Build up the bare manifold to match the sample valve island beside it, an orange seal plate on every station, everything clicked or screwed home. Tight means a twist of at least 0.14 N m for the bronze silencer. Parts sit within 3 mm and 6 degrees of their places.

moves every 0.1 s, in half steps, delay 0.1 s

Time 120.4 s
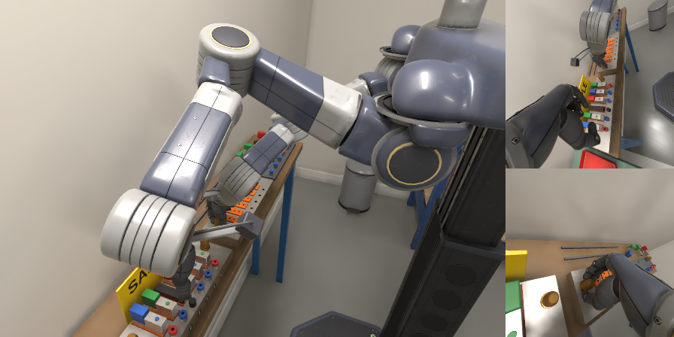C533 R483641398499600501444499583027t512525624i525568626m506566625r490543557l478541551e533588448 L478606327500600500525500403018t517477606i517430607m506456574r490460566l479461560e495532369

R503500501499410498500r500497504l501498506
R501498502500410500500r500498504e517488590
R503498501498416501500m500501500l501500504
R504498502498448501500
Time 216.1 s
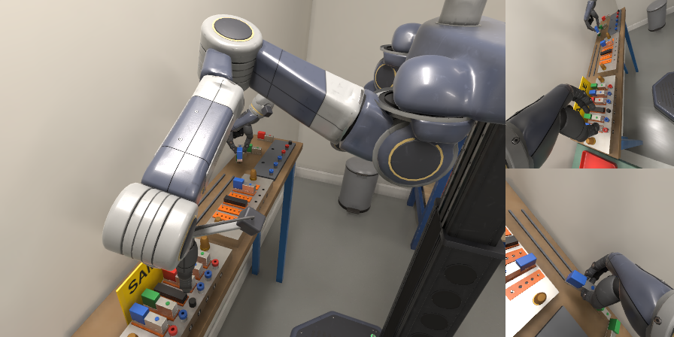C533 R494625471500600500401500513012t515530624i524557626m506558625r490541557l478541552e584617481 L478606328500600500524500403027t515474624i524433625m506433625r490460566l479461559e495529369

R497498426500562500500
R498498428500562500500r500501499
R497498430500560500500
R497498430500560500500e424480467
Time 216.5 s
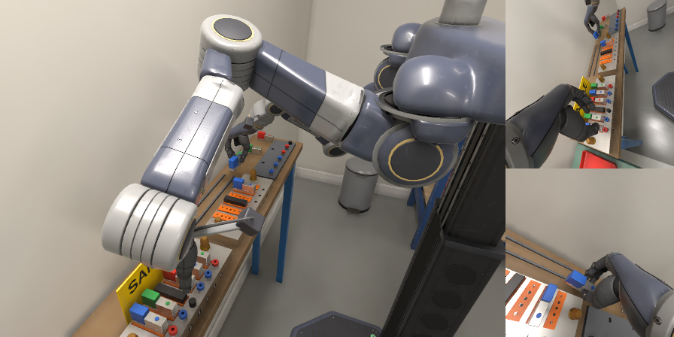C533 R492625453500600500421500561012t515530624i524557626m506558625r490542556l478542551e572616474 L478606328500600500524500403027t515474624i524433625m506433625r490460566l479461559e495529369

R500498427500560500500e421476458
R495492434499550503500e441494428
R494492457497532502500e482522395
R503502477499520498500e508530397
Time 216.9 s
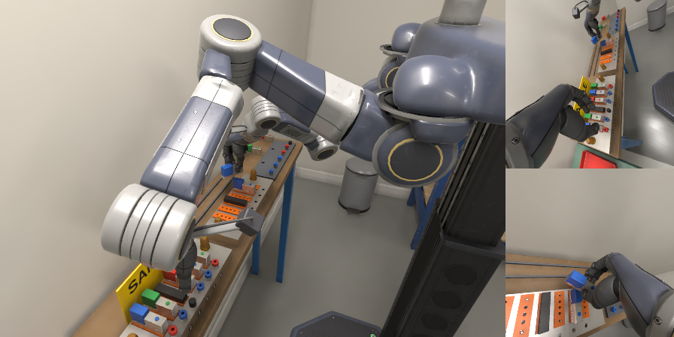C533 R491624441499600499445500583012t515530624i524557626m506558625r490542556l478542551e560616458 L478606327501600500524500403027t515474624i524433625m506433625r490460566l479461559e495529369

R508506486501516497500e511520418
R503502485500514500500e505510433
R502500483500514500500e503504436
R501498481500516500500e500500440
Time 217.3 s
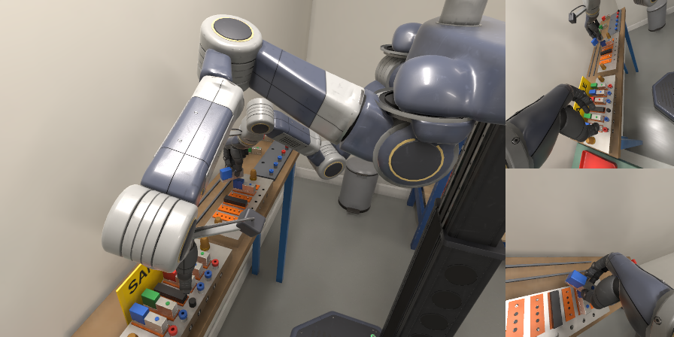C533 R491625438500600500453500588012t515530624i524557626m506558625r490542556l478542551e562619441 L478606327500600500524500403027t515474624i524433625m506433625r490460566l479461559e495529369

R500498479501518502500e499494441
R498498469501526502500e499486418
R500498456500536500500e497474394
R502498446500544500500e496460385
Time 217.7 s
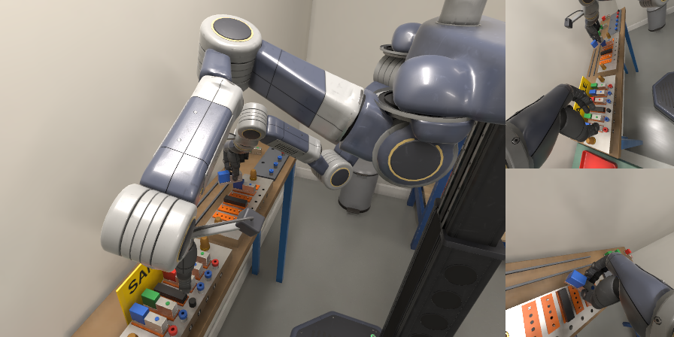C533 R491625431500600500472500596012t515530624i524557626m506558625r490542556l478542551e562616423 L478606327500600500524500403027t515474624i524433625m506433625r490460566l479461559e495529369

R499498438500552500500e493442382
R498500432500558500500t504526491r500501500e487422385
R499504429500560500500e484408399
R500512436500554500500e479406422
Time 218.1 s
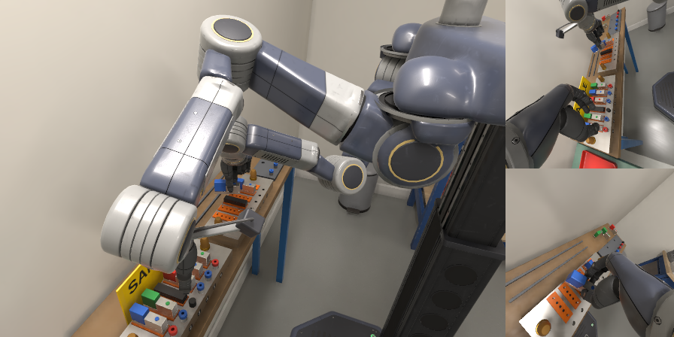C533 R490626416500600500515500599012t515531624i524558626m506558625r490543556l478542551e560600399 L478606327500600500524500403027t515474624i524433625m506433625r490460566l479461559e495529369

R501530453500540500500e485430453
R502544471500526500500e490460478
R503542489e494486494
R504528500
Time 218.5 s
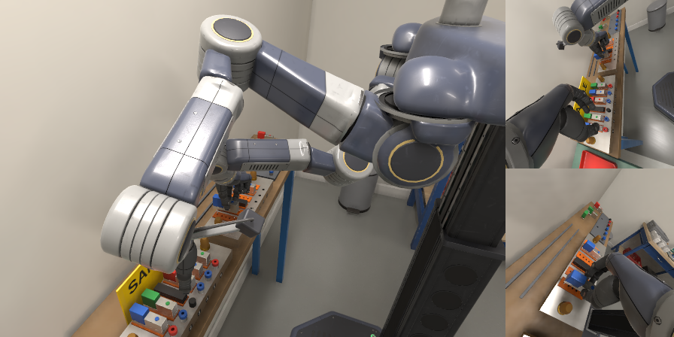C533 R490634408501600500535500594012t515531624i524558626m506558625r490543556l478542551e558590392 L478606327501600500524500403027t515474624i524433625m506433625r490460566l479461559e495529369

R504512502
R504502502
hold
hold
hold
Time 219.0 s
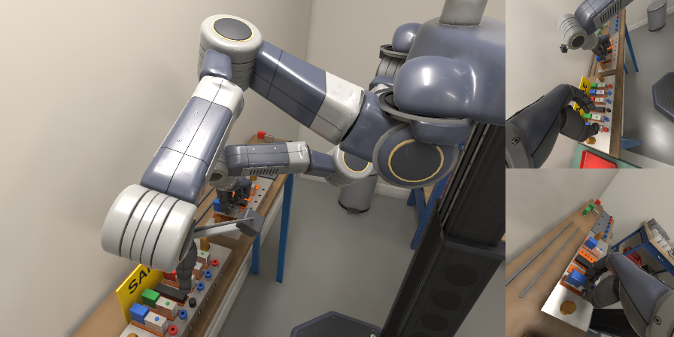C533 R490636408501600500535500594012t515531624i524558626m506558625r490543556l478542551e558591392 L478606327501600500524500403027t515474624i524433625m506433625r490460566l479461559e495529369

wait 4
R504498502
hold
R504500502
hold
hold
R503498501501502502500
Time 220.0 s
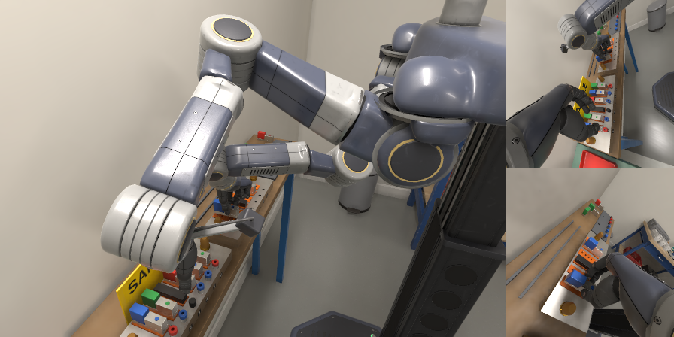C533 R490636409501600500535500594012t515531624i524558626m506558625r490543556l478542551e558591392 L478606327501600500524500403027t515474624i524433625m506433625r490460566l479461559e495529369

R502500499504502502500
R502502499506500503500
hold
R503500501
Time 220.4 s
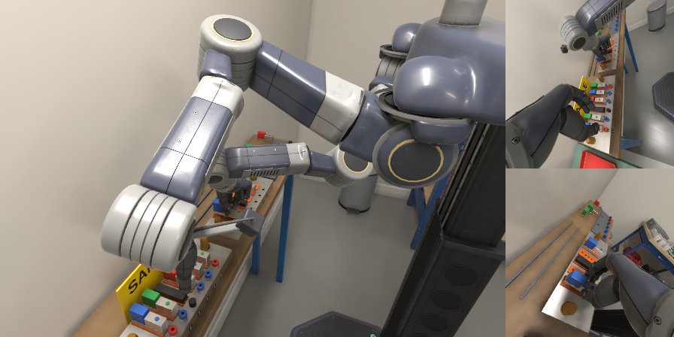C533 R490636408499600503536498593012t515531624i524558626m506558625r490543556l478542551e558592392 L478606327501600500524500403027t515474624i524433625m506433625r490460566l479461559e495529369

R503498501501500502500
hold
hold
hold
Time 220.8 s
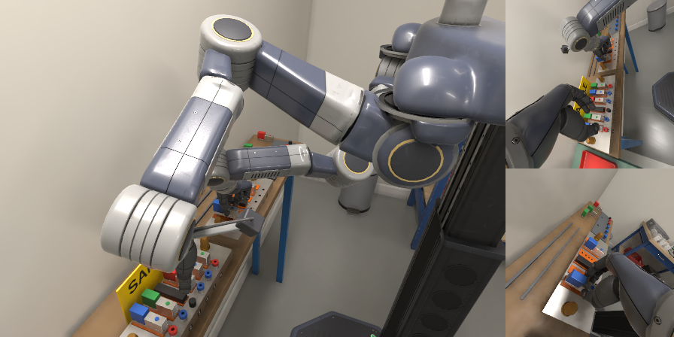C533 R490636408498600503536497593012t515531624i524558626m506558625r490543556l478542551e559592392 L478606327500600500524500403027t515474624i524433625m506433625r490460566l479461559e495529369

hold
R503498501
R502500499499502498500
R502502499
R502504499500500500500
R503506501
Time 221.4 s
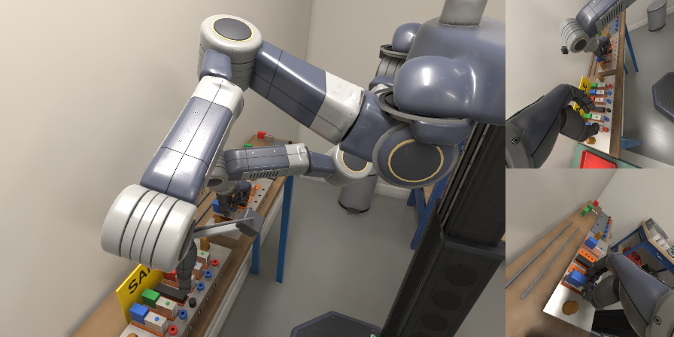C533 R489637408499600503537497593012t515531624i524558626m506558625r490543556l478542551e558591393 L478606327501600500524500403027t515474624i524433625m506433625r490460566l479461559e495529369

R503504501
R503502501
hold
hold
R503502501
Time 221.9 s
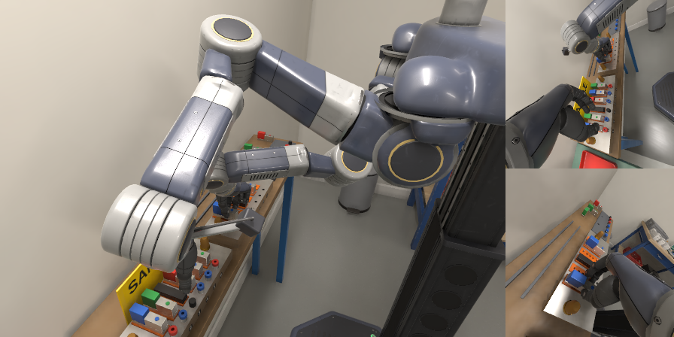C533 R489638408499600503536497593012t515531624i524558626m506558625r490543556l478542551e558591393 L478606327500600500524500403027t515474624i524433625m506433625r490460566l479461559e495529369

R503506501t504525490i496486494
R502506499
R502508499
R503508501
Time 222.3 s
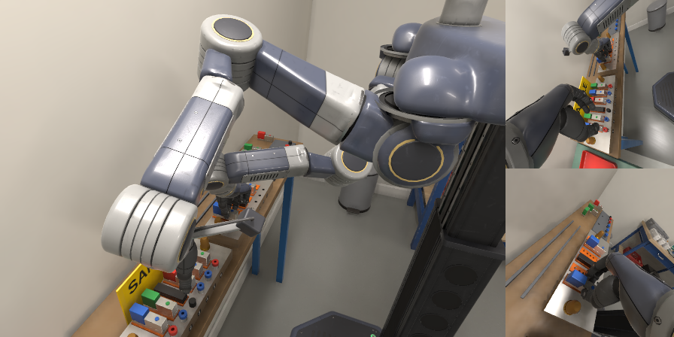C533 R489639408499600504537497593012t515531624i522558626m506559625r490543556l478542551e557591393 L478606327500600500524500403027t515474624i524433625m506433625r490460566l479461559e495529369

hold
R503500498
R503496498
hold
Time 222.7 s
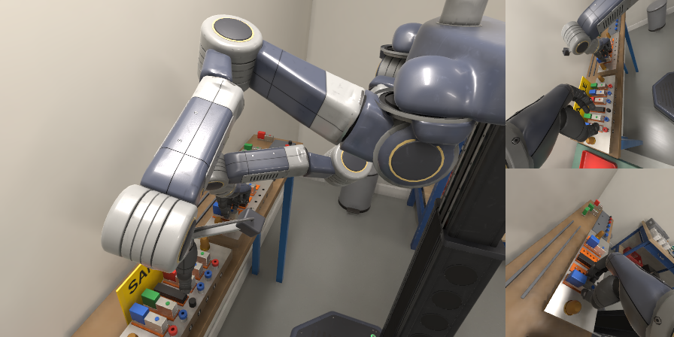C533 R489639408499600503536497593012t515531624i522558626m506559625r490543556l478542551e558591393 L478606327501600500524500403027t515474624i524433625m506433625r490460566l479461559e495529369

R503496498
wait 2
Rt503519494i499489497m500491496
R502498499t501506499i500496499m500497499
Rt500499500i500501500m500501500
Rt500498500i499502500m500502500
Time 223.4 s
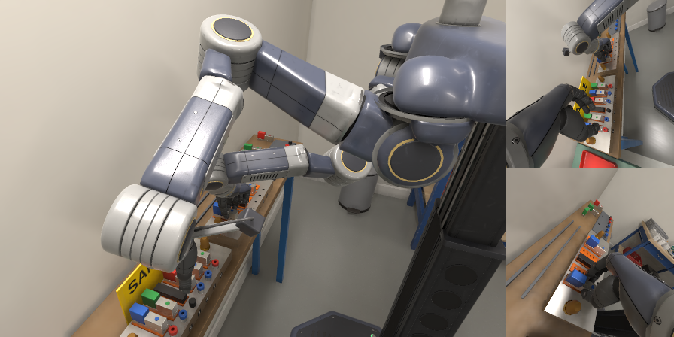C533 R489639408499600504536497593014t515530624i523560626m506560626r490543556l478542551e557591393 L478606327500600500524500403027t515474624i524433625m506433625r490460566l479461559e495529369

Rt500497499i499503499m500503499
R503500501t500496499i499503499m500503499
Rt500496500i500507499m500507499r500498503l500499504
Rt500498501i501506500m500506500r500497504l500499503
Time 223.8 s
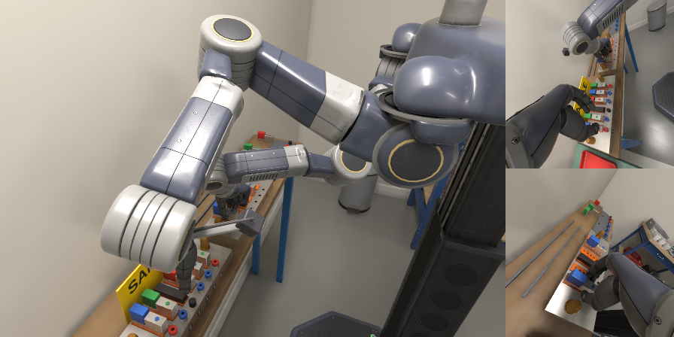C533 R489639408499600503536497593025t515526624i522566625m506566625r490542558l478541553e557591393 L478606327501600500524500403027t515474624i524433625m506433625r490460566l479461559e495529369

R504496502i501504500m500504500r500499505l501498506
R504478502r500499503l500500503
R504458507500498500500i501500500l500500503
R509458536498484501500m500499500r500500502l500500502e523502484
